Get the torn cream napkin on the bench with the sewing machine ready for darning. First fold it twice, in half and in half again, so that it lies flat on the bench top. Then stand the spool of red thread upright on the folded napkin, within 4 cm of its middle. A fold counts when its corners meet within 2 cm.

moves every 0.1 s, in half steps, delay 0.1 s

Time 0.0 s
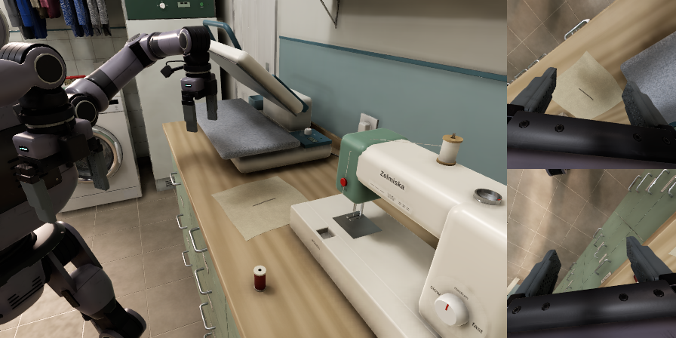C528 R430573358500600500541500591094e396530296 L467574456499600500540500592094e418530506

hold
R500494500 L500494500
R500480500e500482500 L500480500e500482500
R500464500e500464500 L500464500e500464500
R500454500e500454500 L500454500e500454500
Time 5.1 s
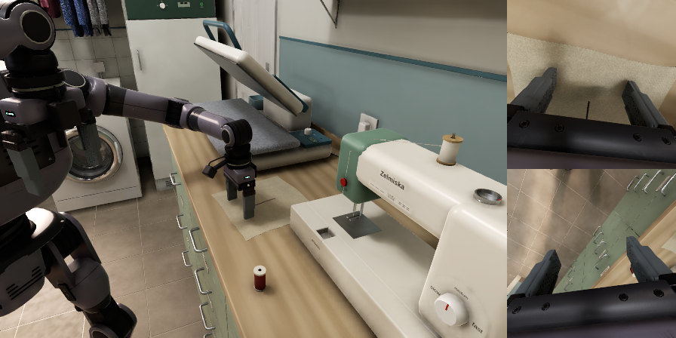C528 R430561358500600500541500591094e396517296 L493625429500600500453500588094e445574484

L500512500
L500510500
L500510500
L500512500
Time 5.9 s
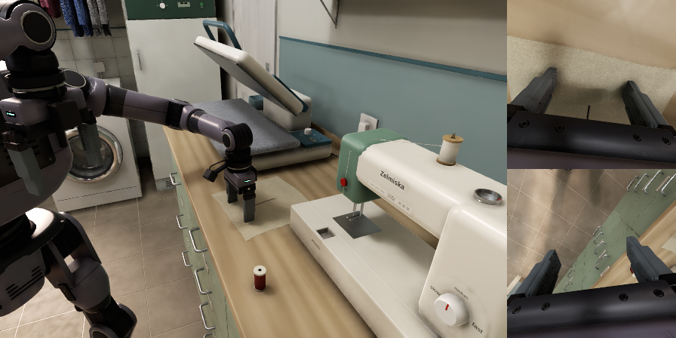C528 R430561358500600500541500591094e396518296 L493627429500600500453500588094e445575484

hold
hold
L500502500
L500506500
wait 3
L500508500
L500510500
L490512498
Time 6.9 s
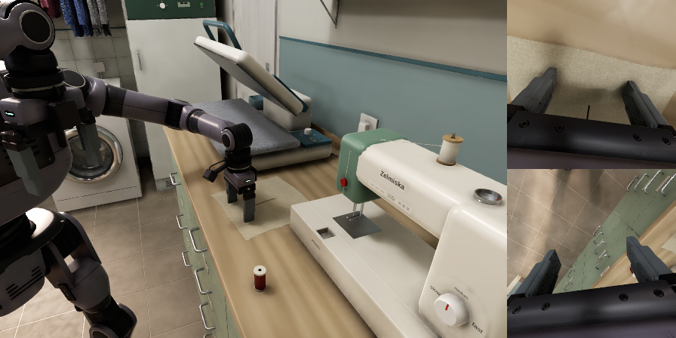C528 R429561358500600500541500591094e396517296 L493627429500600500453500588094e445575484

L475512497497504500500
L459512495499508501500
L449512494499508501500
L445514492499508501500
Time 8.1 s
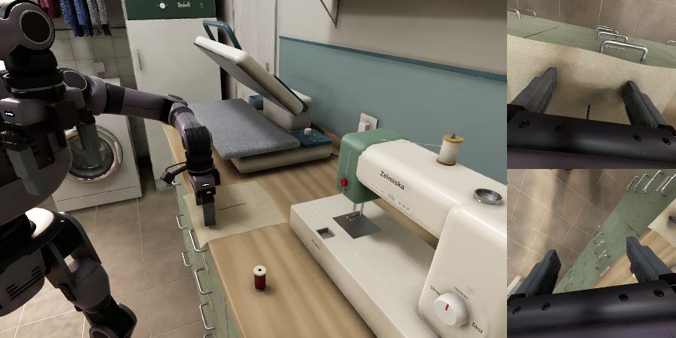C528 R429561358500600500541500591094e396518296 L468627426501600500464500593094e438574492

hold
hold
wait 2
L499490501501514496500
L501470501504524490500
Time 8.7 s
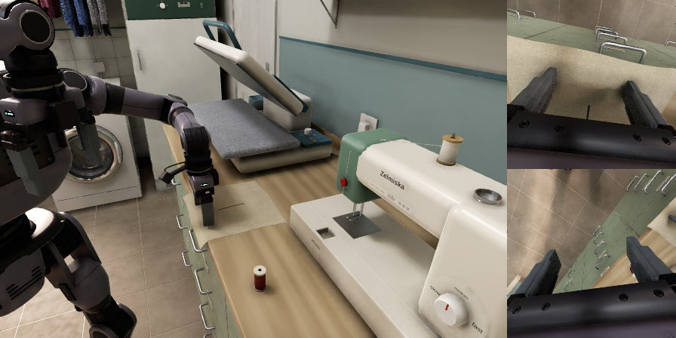C528 R429561358500600500541500591094e396517296 L468627426501600501465500594094e438573492

L504470501502518490500e497502500
Le490522496
Le489534491
Le489536489
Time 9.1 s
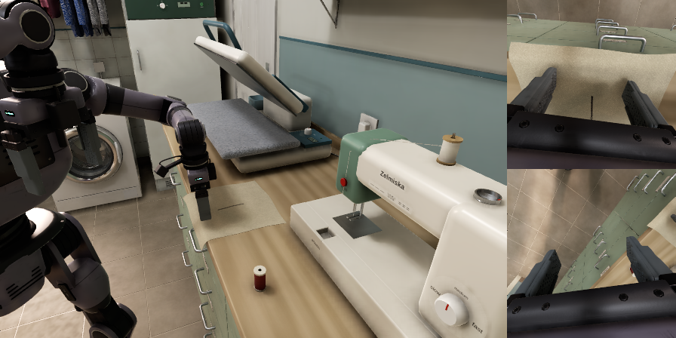C528 R429561358500600500541500591094e396517296 L468623427506600501476500597094e437575493

Le487540484
L500498500501502499460e486542483
L507494504506516492460e496516490
L517484506511534483460e507488501
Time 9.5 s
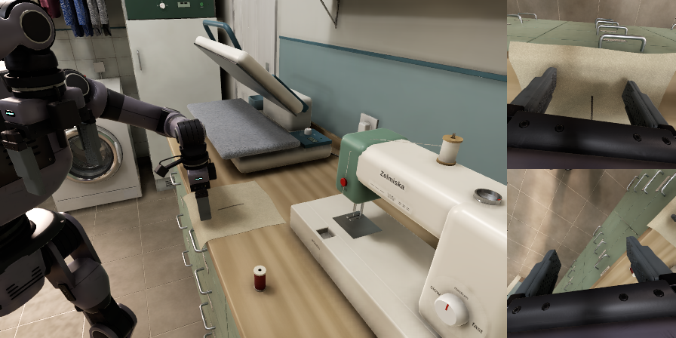C528 R430561358500600500541500591094e396518296 L468622427507600502478500597093e434583490

L523480509517546478463e510480504
L524482510521550476500
L525484509524550476500
L525484509526550478500
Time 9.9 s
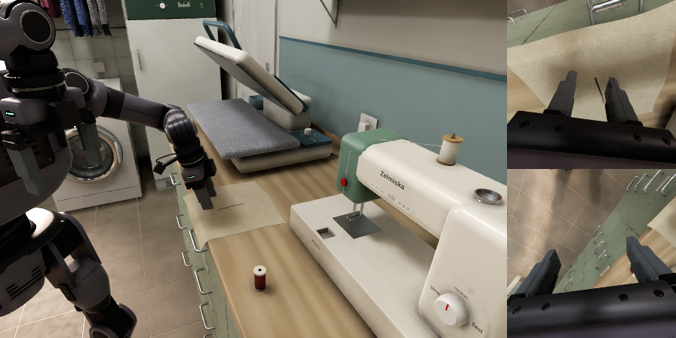C528 R430561358500600500541500591094e396517296 L474618429528595511515485598042e436579491

L523486509528548478500
L520488509531546478500
L514492506534546478500
L508492503537542478500
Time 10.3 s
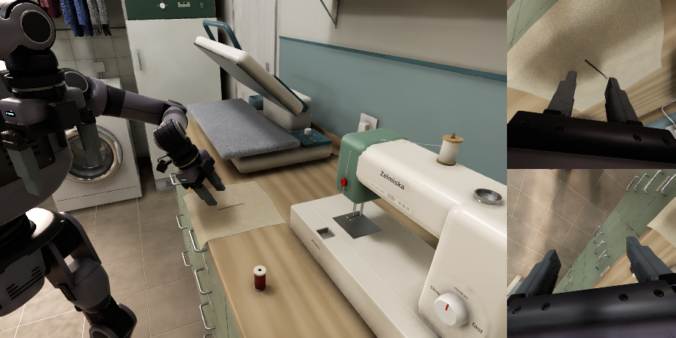C528 R430561358500600500541500591094e396517296 L478616430546587517540462584042e437577491

L503494503538538476500
L500496500541536476500
L492498497544532476500
L483498491544530474500
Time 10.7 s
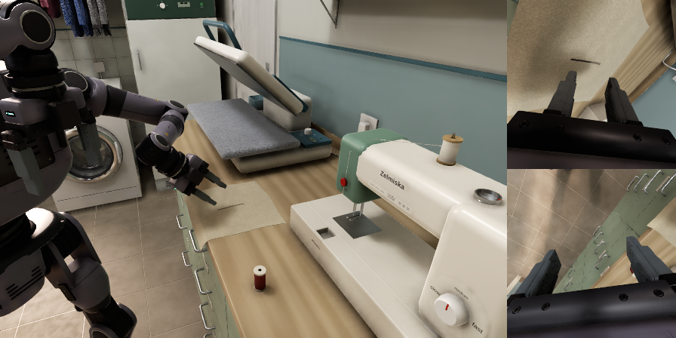C528 R430561358500600500541500591094e396517296 L478614430566571525551433555042e438578490

L479496484536524476500e480558474
L477498486523512483500e441596477
L476502493516504487500e414606478
L477502500513500487500e420582481
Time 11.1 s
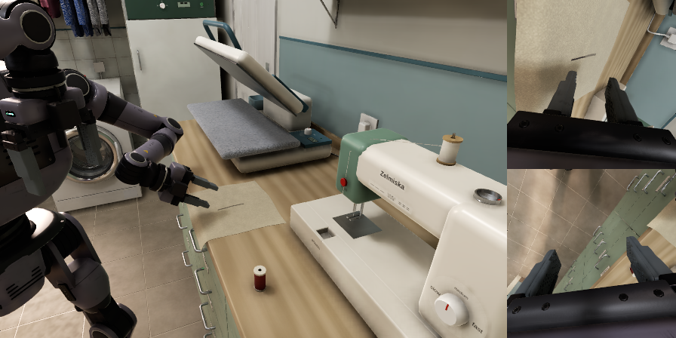C528 R430561358500600500541500591094e396517296 L473614428580553528545416531042e433590485

L477500500513502487500e448550484
L477500494513504487500e468530487
L470502487514504486500e466530483
L446508480519504479500e445542473
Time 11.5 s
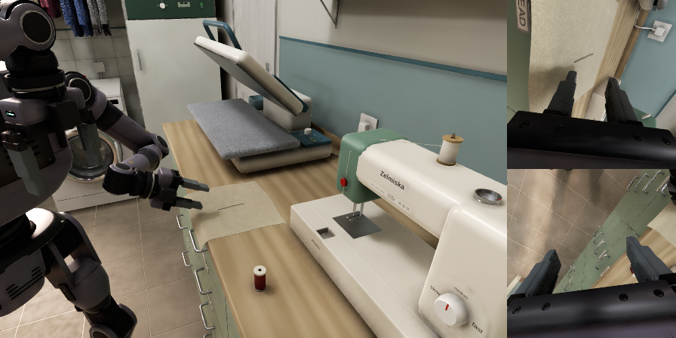C528 R430561358500600500541500591094e396518296 L468614427585543531538410522042e421603481

L432520474521504473500e424548471
L442544478517502478500e414542478
L463564486510502485500e414530487
L483564494e432518494
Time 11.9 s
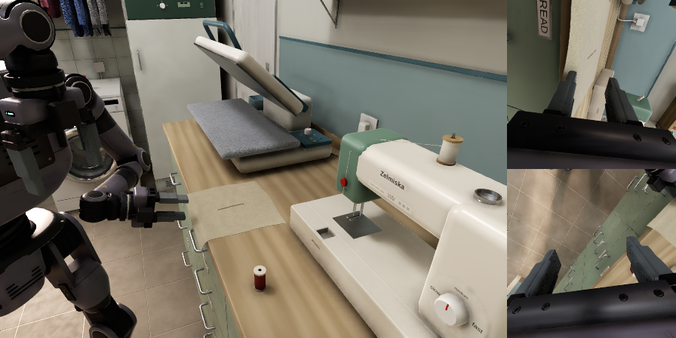C528 R430561358500600500541500591094e396517296 L456623422591524534522403509042e401613476

L494550500e458508497
L499526501e479504498
L500508500
hold
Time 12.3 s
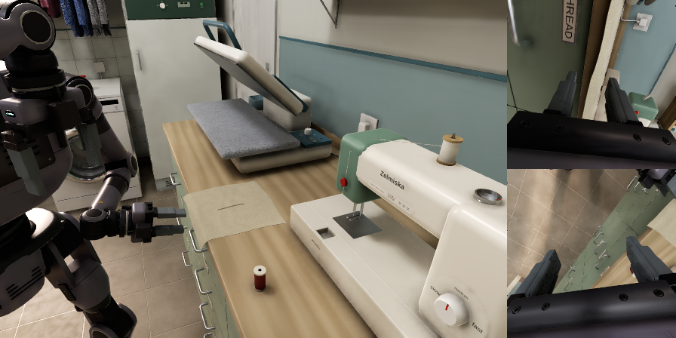C528 R430561358500600500541500591094e396518296 L455629422591523534521403509042e395614475

hold
L517500506501500501500e496498501
L531502512e493498504
L535502513e499498507
L531498512501502499500
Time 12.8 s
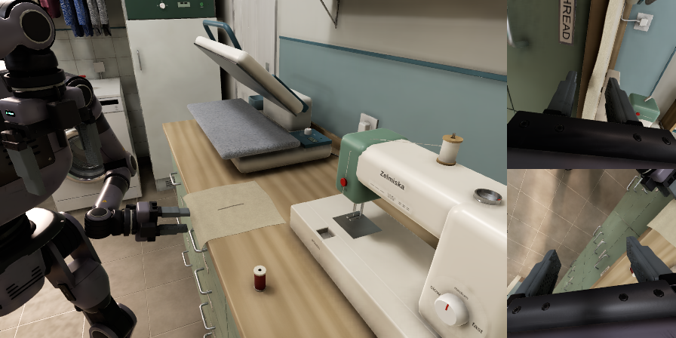C528 R430561358500600500541500591094e396517296 L458629423591523534521403508042e395614475

L518486507
L506474503
L501476499
L501484499
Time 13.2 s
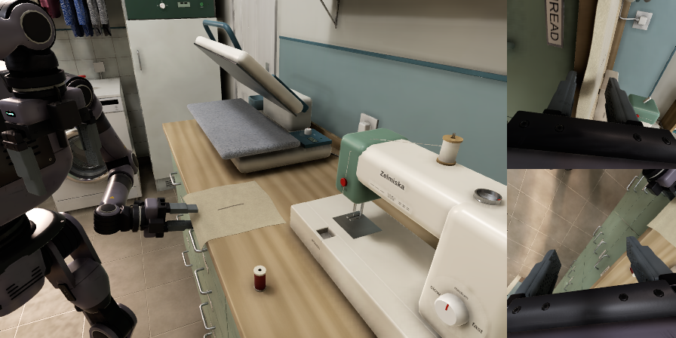C528 R430561358500600500541500591094e396518296 L463627424592522533521402507042e396613477

L499490499
L497490500
L496490499
L499490499e489504494
